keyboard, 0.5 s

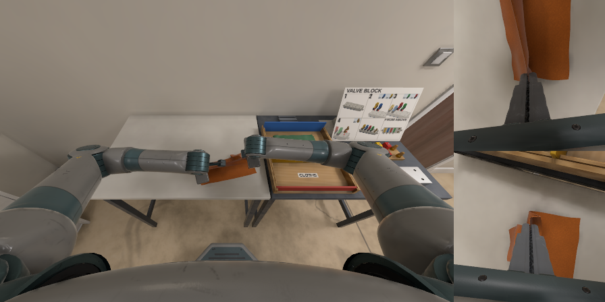R 112 640 454, 5 89 45, 15 44 -88, 2. L -126 639 377, -13 90 42, 25 44 -86, 2. Base. Head 0 52. Camera 687, 0 79 61, 100 0 0

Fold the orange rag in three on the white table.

R> a1 r4 w1 i1 e6 l3 x2 L> r5 w1 x2
